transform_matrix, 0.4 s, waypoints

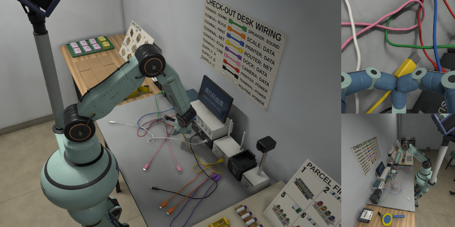R 496 54 63, 17 48 -86, 96 12 25, 2, tips 0 -11 132, 7 2 129, -6 5 133. Base. Camera -78 -919 1112, 36 68 -63, 88 -47 0
matrix: -0.225 0.960 0.166 0.496 0.871 0.122 0.476 0.054 0.437 0.252 -0.863 0.063; gripper: 0.002; thumb: 0.000 -0.011 0.132; index: 0.007 0.002 0.129; middle: -0.006 0.005 0.133
base: 0.000 0.000 0.000

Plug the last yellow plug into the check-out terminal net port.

matrix: 0.038 0.952 0.303 0.488 0.894 -0.167 0.415 0.036 0.446 0.256 -0.858 0.080; gripper: 0.000; thumb: 0.000 -0.007 0.129; index: 0.004 0.002 0.128; middle: 0.000 0.000 0.128
